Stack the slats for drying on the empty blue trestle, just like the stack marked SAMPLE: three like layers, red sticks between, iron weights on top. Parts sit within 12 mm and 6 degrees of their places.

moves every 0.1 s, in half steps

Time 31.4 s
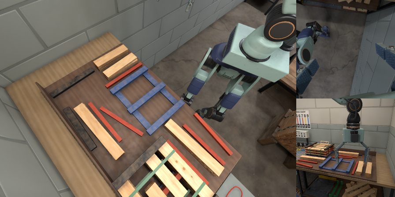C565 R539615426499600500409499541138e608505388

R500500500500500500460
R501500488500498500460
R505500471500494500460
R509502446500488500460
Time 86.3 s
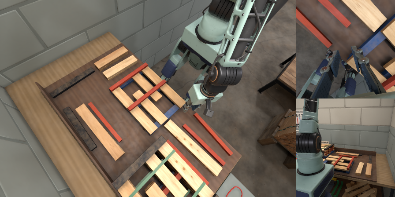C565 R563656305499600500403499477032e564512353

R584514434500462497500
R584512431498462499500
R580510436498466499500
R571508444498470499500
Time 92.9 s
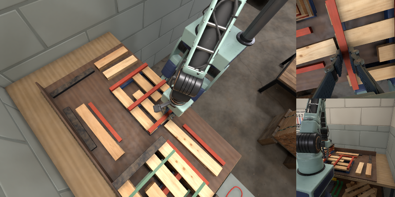C565 R535659300500600500431500573020e556518348

hold
hold
hold
hold
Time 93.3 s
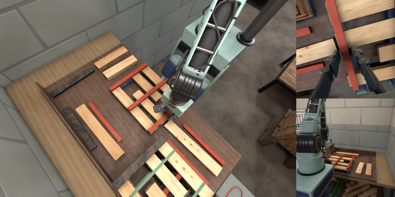C565 R535659300500600500431500573032e556518348

R500484500
R501470498500504500500
R506470492500514500500
R512480484500524500533
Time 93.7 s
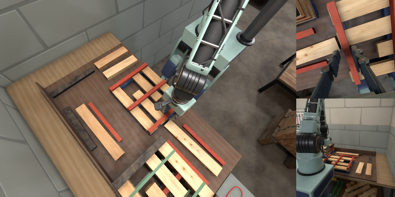C565 R536654299500600500437500578032e558516350

R517488478500532500500
R522492474500536500500
R522496472500536500500
R523498470500536500500
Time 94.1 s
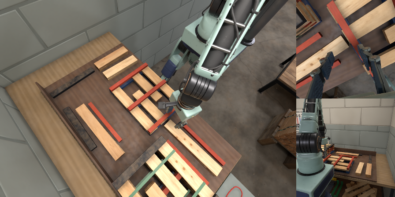C565 R541652293500600500460500592065e562516347

R523498470500536500500
R524498473500536500500
R524500473500536500500
R522502472500534500500
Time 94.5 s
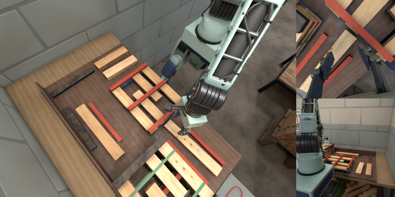C565 R546652287500600500487500599065e567517343

R522502472500534500500
R523502470499536502500
R525504471499536502500
R525504471500536500500
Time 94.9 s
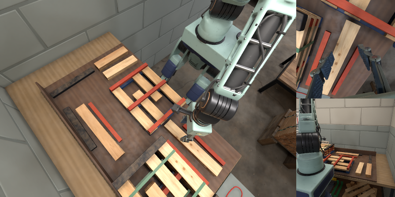C565 R551653280500600500514500599065e572519339

R522504472500536500500
R522504472500534500500
R524506473500536500500
R522506472500536500500
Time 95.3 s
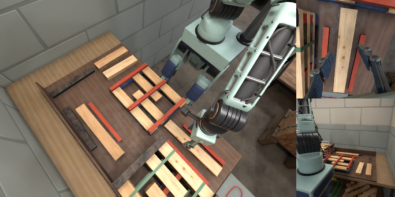C565 R556654274500600500541500591065e577522334

R522506472500534500500
R524508473500534500500
R520508475499532502500
R517508478499528502500
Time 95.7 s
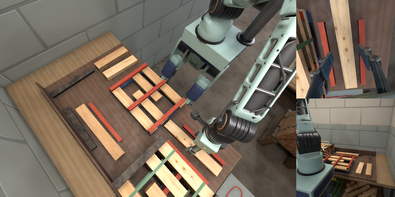C565 R561655268500600500563500578065e581526330

R513506483500522500500
R510504490500516500500
R504502495
hold
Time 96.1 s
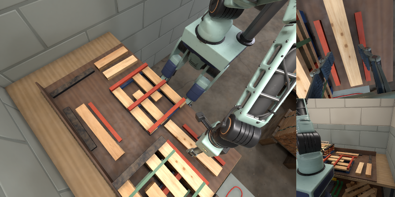C565 R562656266500600500570500571065e584528328

hold
R500520503500500500494
R501538506
R499544504
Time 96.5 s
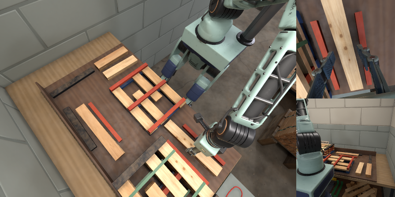C565 R563662267500600500570500571059e584529327

R499536502
R500524500
R500512500
hold
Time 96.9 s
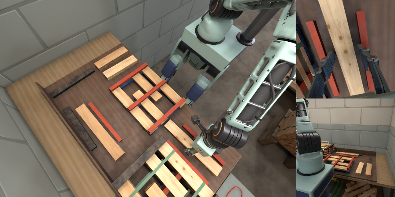C565 R562666267500600500570500572059e583532324

hold
R500500500500500500483
hold
hold
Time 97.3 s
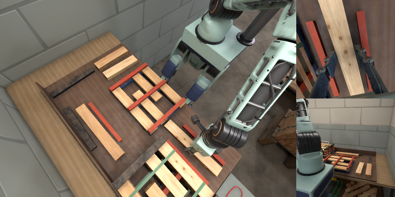C565 R562666267500600500570500572045e583532324

hold
hold
R500500500500500500497
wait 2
R500486500500500500490
R500468500500500500490
R497442500500500500490
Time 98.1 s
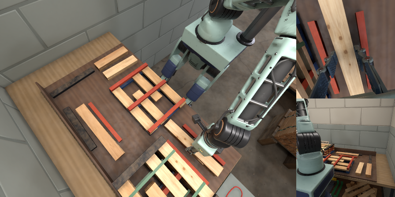C565 R562663267500600500570500572044e583531326

R489424507
R466422521
R443430534
R427440542
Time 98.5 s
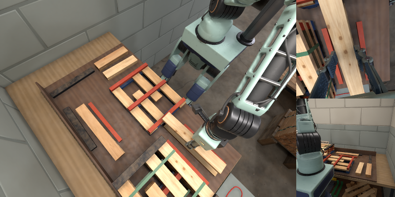C565 R555647271500600500570500572044e581521335

R420444547500502500500
R418452550
R416456549
R414462552503502500500
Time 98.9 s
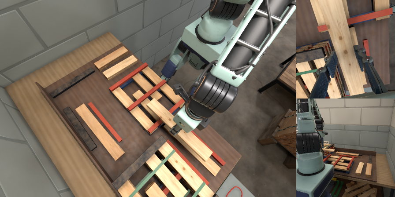C565 R537636282500600499570501571044e575515344

R414468552
R412474551500502500500
R412480551
R411490553
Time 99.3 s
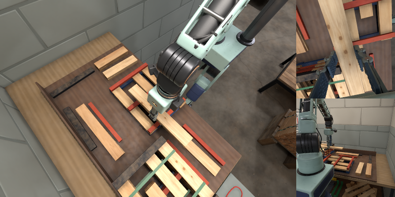C565 R518630294500600500571500570044e568513350

R411504553500502500500
R414526552
R423546547
R443562534
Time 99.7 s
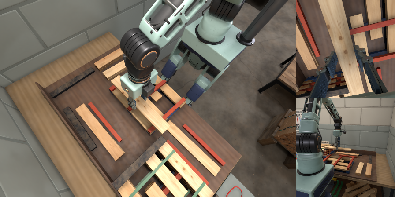C565 R499635306501600500572499569044e558516349

R464570520500502503500
R483560509
R495542504
R500520503
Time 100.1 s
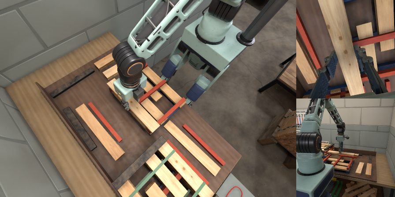C565 R494648309500600500573500569044e551522345

hold
hold
R500500500
R500502500
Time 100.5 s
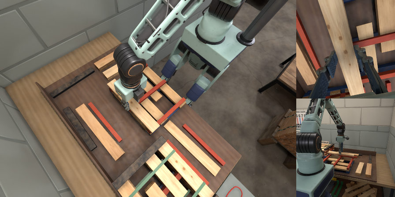C565 R494649309500600500573500569044e551522345

R499512502
R498524503
R498528503500502500500
R499522502
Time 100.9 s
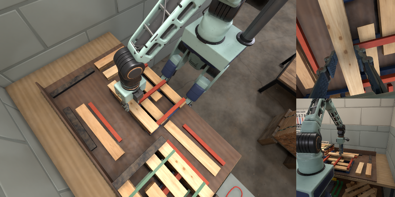C565 R494653309500600500573500568044e550524344

R500512500
R500506500500500500515
R500504500500500500509
hold
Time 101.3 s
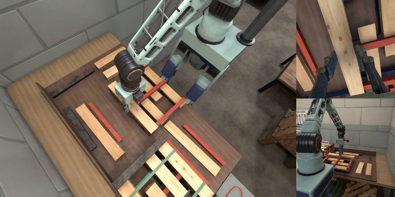C565 R494655309500600500573500568051e549525343

hold
hold
hold
R500482500
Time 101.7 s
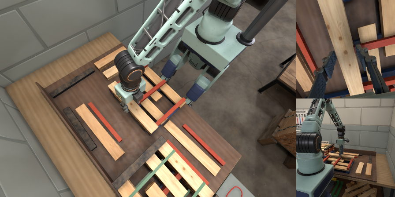C565 R494655309500600500573500568053e549525343

R499468502500496500500
R496464512500486500500
R492466524500476500506
R488474539498468499500
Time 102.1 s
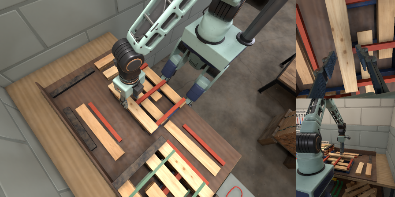C565 R492647313499600500564501577056e550521347

R487484546500464497500
R484490553501464498500
R484494551500464500500
R484498553500464500500
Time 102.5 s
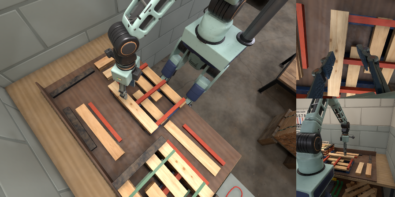C565 R489645324500600500539500592059e548517355

R481500554500466500500
R484504553500466500500
R485504552500464500500
R485504552500464500500
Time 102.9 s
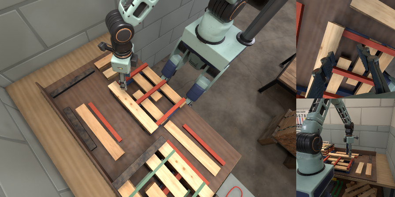C565 R486646336500600500513500599059e545516362

R482506552500464500500
R484510553500464500500
R484510553500466500500
R484510551500464500500
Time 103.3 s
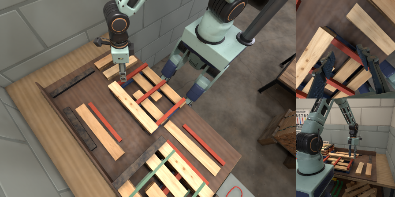C565 R482648348500600500486500599059e541515369

R484512551500464500500
R485514552500464500500
R485514552500466500500
R484516551500466500500
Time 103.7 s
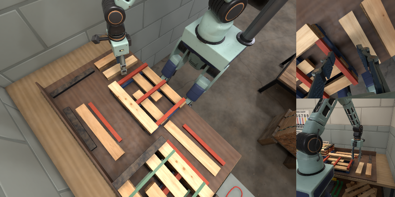C565 R479651359500600500460500591059e537516375

R485518549500466500500
R486520545500466500500
R488520539500470500500
R489516527500478500500
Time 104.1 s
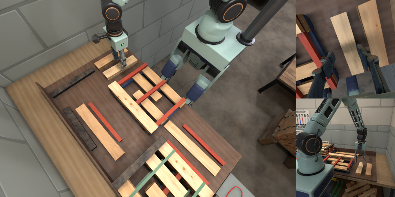C565 R476655369500600500439501579059e532518381

R493510519502486501500
R498506509
R502502501500498500500
R500500500
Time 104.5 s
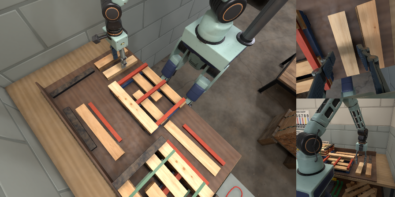C565 R475656371500600500435500576059e531519382

hold
R500504500
R500520500
R502536501
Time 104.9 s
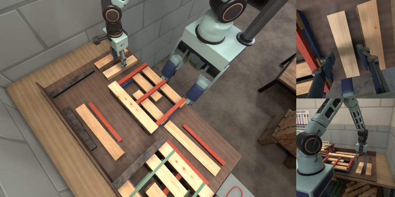C565 R475659371500600500435500576059e530520382

R500540500
R500536500
R500524500
R500512500
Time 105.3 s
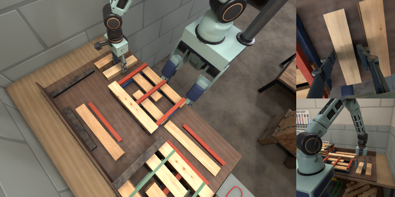C565 R475666371500600500435500576059e525524381

R502504501
hold
R500500500
R498500499500500500483
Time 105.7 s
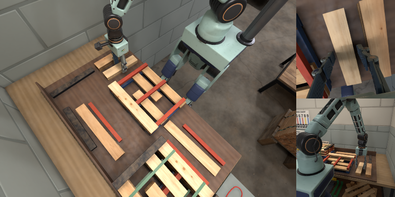C565 R475666371500600500435500576059e525524381

hold
hold
hold
hold
hold
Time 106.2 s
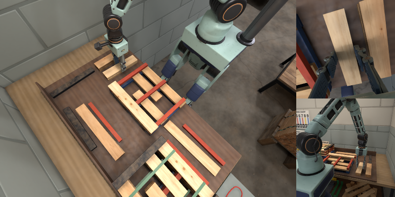C565 R475666371500600500435500576044e525524381

R502486501500500500490
R502470501500502500490
R502458497500512500490
R503452492500524500500
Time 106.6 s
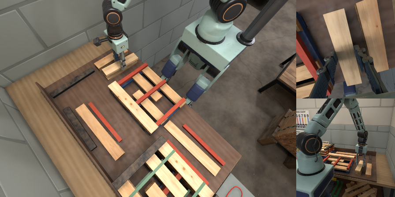C565 R476659370500600500440500580044e528521382

R511448483500530500500
R518448473500534500500
R525456461501536498500
R530466455501536498500
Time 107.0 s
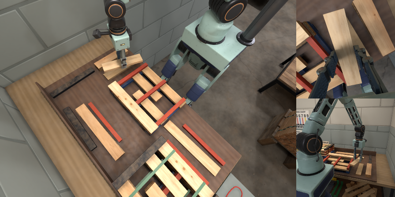C565 R480649363500600500463500593044e537515378

R534478450501536498500
R536484447500536500500
R536490447500536500500
R537494445500536500500
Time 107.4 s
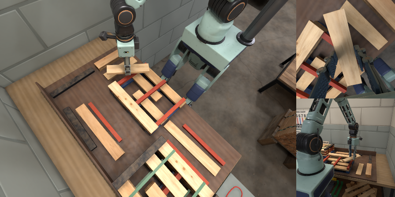C565 R488646352500600500491500600044e545512372

R536498447501534498500
R536500447500534500500
R537502445500536500500
R537502445500536500500
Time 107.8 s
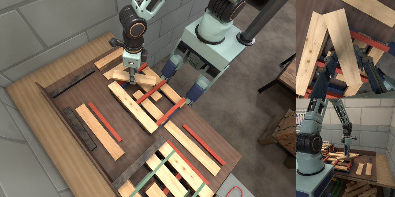C565 R496646339500600500518500598044e550512366

R537504445500536500500
R536506447500536500500
R536506447500536500500
R536506444500536500500
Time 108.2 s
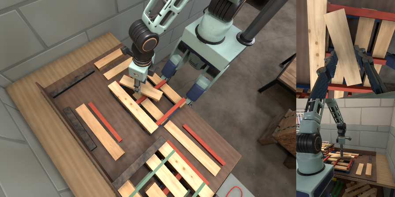C565 R504647327500600500544500590044e555512359

R537506445500536500500
R536506447500534500500
R532506452498532499500
R529504456498528499500
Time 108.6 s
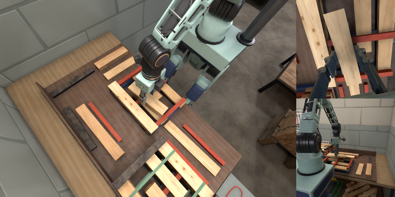C565 R512648316500600500566500575044e559514353

R523502467500522500500
R516500477500514500500
R509500489500508500500
hold
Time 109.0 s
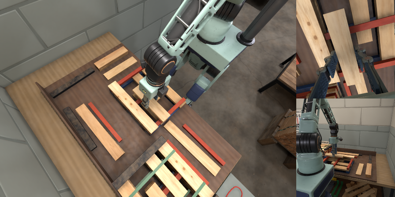C565 R514649312500600500573500569044e562515349

R500500500
hold
R498502499
R497512498
R495524496
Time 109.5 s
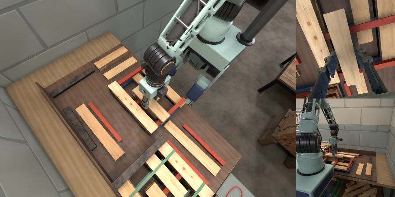C565 R514650311500600500573500569044e561516349

R498528496
R498522499
R500512500499500502500
R500506500499500502514
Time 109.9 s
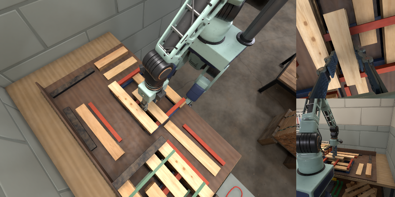C565 R514654311500600500573500569044e559518346

R500504500500500500509
hold
R500500500
hold
hold
